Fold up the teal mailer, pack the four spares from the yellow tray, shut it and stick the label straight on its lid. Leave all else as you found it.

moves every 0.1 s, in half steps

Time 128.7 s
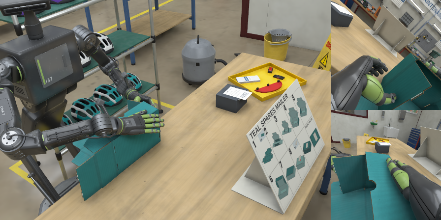C532 R459697526501584554594480529029t554605574i527644597m504653602r482647595l460623585e363669476 L462704564497521402400501503060t515491624i521416625m504415625r487415621l473413609e407698680

Rt496500501 L498498499e540476514
Rt496501502 Le544472513
Rt497500502 L496498494e540480506
R496504499503500503500t496500502 L486494474500496500500
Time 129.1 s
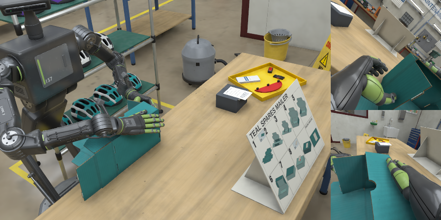C532 R459697526501584553594480528029t554605574i527644597m504653602r482647595l460623585e363669476 L462705564497521402400501503060t515491624i521416625m504415625r487415621l473413609e416693683

R496506501504500506500t497499502 L479492457500490500500
Rt497500502 L481492453500482500500
R494508500501500503500t498500502 L484494460500476500500
R494508500501500503500t498500502 L488494468500470500500e450554431
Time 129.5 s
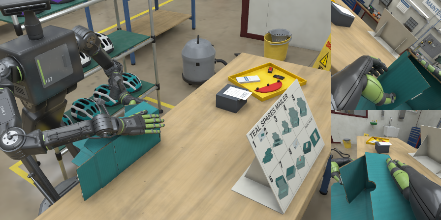C532 R459697526500584555594482528029t554604574i527644597m504653602r482647595l460623585e363669476 L459703555509520403400500491059t514490624i521416625m504415625r487415621l473413609e412703672

Rt496500502 L492496474500466500500
R496508501t497500502 L497498478500466500500t502501500
L501500479500466500500
L503500480500466500500e448532420
